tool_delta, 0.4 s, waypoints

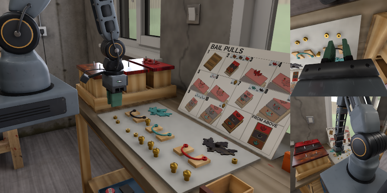R -110 301 839, -1 100 0, -50 0 87, 22. Base. Camera 376, 0 32 95, 100 0 0

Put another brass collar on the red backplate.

R498500554500499501500 B500500500
